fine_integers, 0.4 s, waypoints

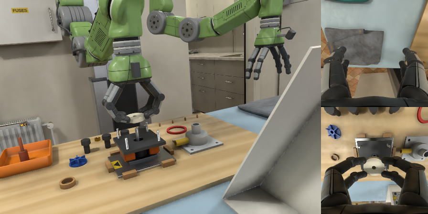R 572 -137 117, -1 0 -100, 0 100 0, 30, tips 19 -24 130, 18 22 130, -18 23 130, -18 -25 131. L 478 386 153, 0 0 -100, 0 -100 0, 126, tips 18 74 147, 18 -74 147, -18 -74 147, -18 74 147. Base. Camera 1091 -290 280, -89 38 -25, 41 91 -9
57210,-13712,11710,-40,-31329,27,2968,1886,-2351,12985,1842,2217,13018,-1842,2294,13034,-1842,-2528,13118,47844,38624,15289,31414,1,-26,12610,1842,7400,14657,1842,-7407,14654,-1842,-7406,14654,-1842,7408,14653,0,0,0

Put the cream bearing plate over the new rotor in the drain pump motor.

57185,-13658,10921,-8,-31402,16,1538,1855,-1282,12408,1842,415,12119,-1842,295,11934,-1842,-221,11918,47831,38617,15303,31416,7,-13,12610,1842,7402,14656,1842,-7410,14652,-1842,-7410,14652,-1842,7410,14652,-2,-5,0
